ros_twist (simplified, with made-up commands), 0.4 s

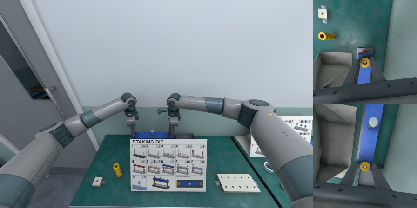R 653 -105 979, 0 0 -100, 100 0 0, 46. L 658 151 980, 0 1 -100, 98 18 0, 34. Base. Camera 146 -1 1549, 84 -1 -55, -1 -100 0

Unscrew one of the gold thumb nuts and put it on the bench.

right_twist: {linear: {x: 0.000, y: 0.000, z: 0.000}, angular: {x: 0.00, y: 0.00, z: 0.00}}
right_gripper: {position: 0.046}
left_twist: {linear: {x: 0.000, y: 0.000, z: 0.000}, angular: {x: 0.00, y: -0.02, z: 0.91}}
left_gripper: {position: 0.031}
cmd_vel: {linear: {x: 0.000, y: 0.000}, angular: {z: 0.000}}
